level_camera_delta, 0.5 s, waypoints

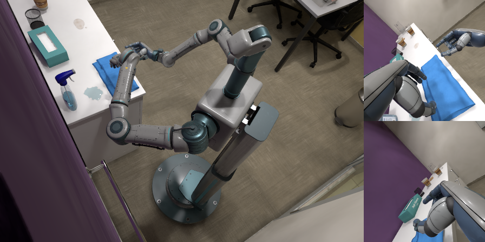R -120 1159 1065, -92 5 -39, -40 -10 91, 23, tips 16 19 122, 15 76 123, 6 36 86, -9 31 79, -18 32 70. L -135 1120 899, 2 100 0, 58 -1 -81, 55, tips 15 -13 122, 21 -83 123, 4 -83 123, -12 -83 120, -28 -84 106. Camera 2075, 13 87 48, 99 -15 0

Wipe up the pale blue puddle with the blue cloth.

R500500500500500500499t500500500i500500500m500500500r500500499l500500500 L500540503500505501499t500500500i500499500m500500500r500499500l500500500
